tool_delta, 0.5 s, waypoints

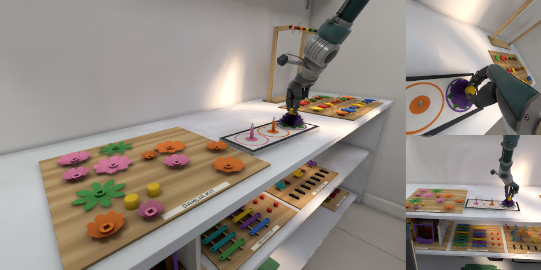R 330 180 759, -1 100 -1, 4 1 100, 18, tips 15 30 124, 24 62 126, 6 64 126, -10 40 62, -21 39 56. Base. Camera 261, -1 35 94, 100 2 0

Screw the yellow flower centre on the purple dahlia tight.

R500500500500500544485t502515496i498492498m500492497r500501496l500501497 B500500500
